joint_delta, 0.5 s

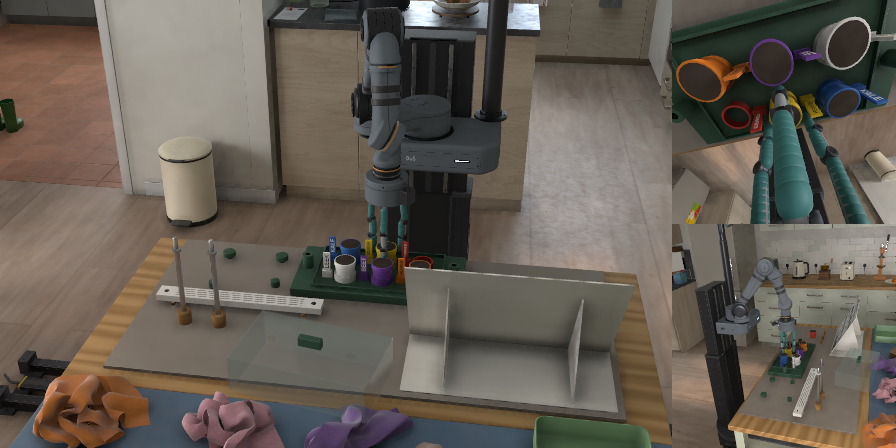R joints 49 -64 27 137 -4 18 -21, 413 -53 75, 0 0 -100, 51 -86 0, 59. Torso joints 829. Base. Camera 2207 186 1141, -86 -17 -48, -19 98 -2

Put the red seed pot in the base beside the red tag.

R449513406471460643504508 B500500500
